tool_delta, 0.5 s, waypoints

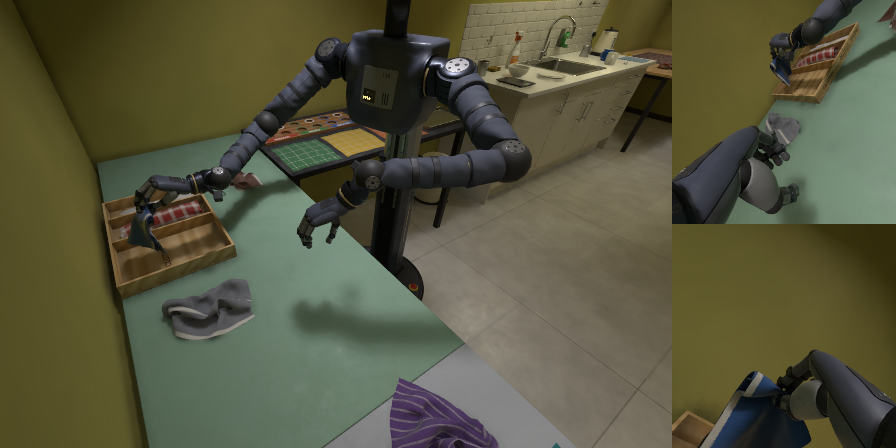R -526 536 749, -69 57 -45, -48 -82 -31, 0, tips 17 40 125, 24 55 127, 5 54 127, -13 47 122, -28 49 110. L -34 550 649, -7 100 -4, 100 8 5, 34, tips 15 -22 124, 21 -71 125, 4 -71 125, -13 -72 122, -28 -73 109. Base. Camera 732, 1 61 79, 100 -2 0

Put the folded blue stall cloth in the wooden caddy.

R502497557500500500500t501526489i497485494m500491495r500500500l500500500 L500500500500500500499t500500500i500500500m500500500r500500500l500500500 B500500500
